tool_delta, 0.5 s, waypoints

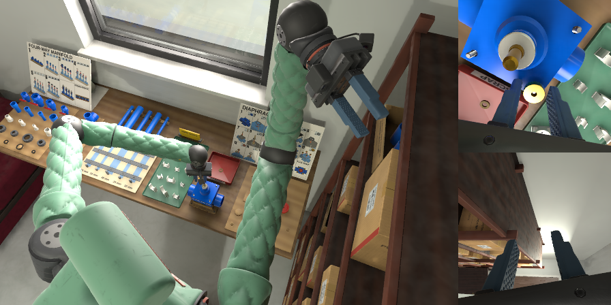R 215 392 314, 41 13 -90, 19 -98 -5, 40. L -124 1367 738, 0 100 0, -100 0 4, 31. Base. Camera 1482, 1 84 55, 100 -1 0

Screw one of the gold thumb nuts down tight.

R500500499 L500500500500500384484 B500500500
